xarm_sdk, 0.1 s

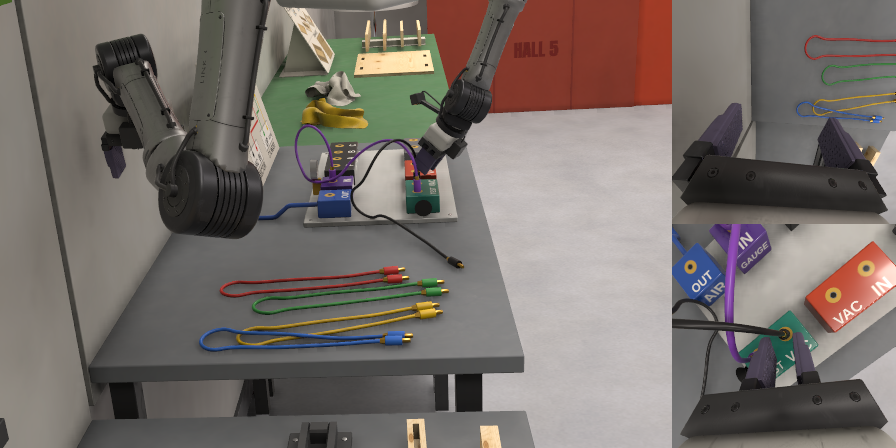R 246 -454 101, 58 5 -81, 8 -100 0, 24. L 308 223 275, 13 -20 -97, -86 -51 -1, 94. Base. Camera -772 1081 665, 60 -72 -35, -78 -62 -6
right.set_servo_cartesian([245.7, -454.4, 101.0, -179.9, -35.7, 4.7])
right.set_gripper_position(214)
left.set_servo_cartesian([307.6, 222.9, 274.6, -179.3, -14.0, -59.8])
left.set_gripper_position(850)
base.move(0.0, 0.0, 0.0)

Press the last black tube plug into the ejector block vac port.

right.set_servo_cartesian([240.7, -453.2, 148.2, -179.4, -34.2, 3.9])
right.set_gripper_position(376)
left.set_servo_cartesian([307.8, 222.7, 274.5, -179.3, -14.0, -59.8])
base.move(-0.1, 0.2, 0.0)
